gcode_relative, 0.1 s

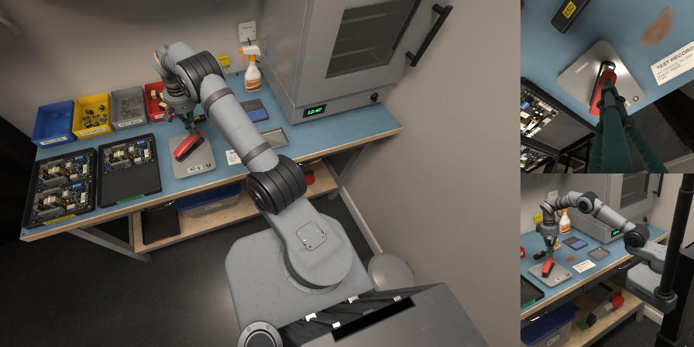R 672 207 99, 0 1 -100, 9 -100 -1, 2. Camera 3 147 799, 48 -16 -86, -32 -95 0

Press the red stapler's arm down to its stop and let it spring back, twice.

G91 G1 X0.1 Y-0.3 Z0.2 A0.0 B0.0 C0.0 S0.0
